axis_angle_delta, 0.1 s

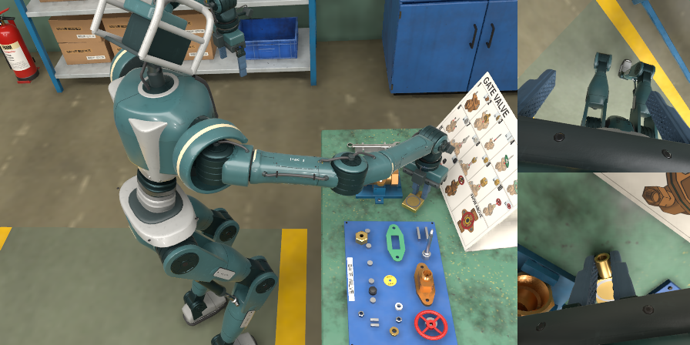R 583 -398 12, -5 -1 -100, 27 -96 0, 17. L 314 160 286, 0 0 -100, 0 -100 0, 110. Base. Camera -250 -1054 1196, 31 62 -72, 84 -53 -9

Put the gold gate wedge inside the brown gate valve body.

right position: 0.0 0.0 1.6; rotation: -0.12 0.89 -0.45 0.1; gripper: 0.0
left position: 0.0 0.0 0.0
base: 0.0 0.0 0.0
